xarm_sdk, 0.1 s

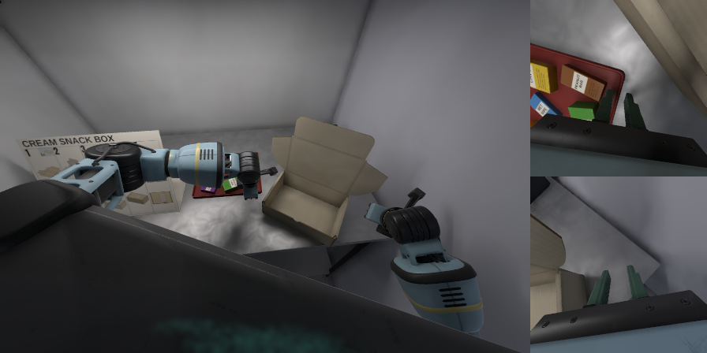R 499 -244 82, 58 -12 -81, -20 -98 0, 30. L 499 202 21, 22 10 -97, -89 -39 -24, 21. Base. Head 18 50. Camera 129 24 603, 61 20 -76, 31 -95 0
right.set_servo_cartesian([498.6, -243.8, 81.6, 179.8, -36.0, -11.4])
right.set_gripper_position(234)
left.set_servo_cartesian([498.8, 201.6, 21.4, -166.0, 0.1, -66.2])
left.set_gripper_position(163)
base.move(0.0, 0.0, 0.0)
head.move(17.9, 49.9)

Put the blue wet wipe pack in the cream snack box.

left.set_servo_cartesian([493.8, 198.8, 54.6, -166.0, 0.1, -65.4])
base.move(0.0, 0.1, 0.0)
head.move(17.8, 49.9)
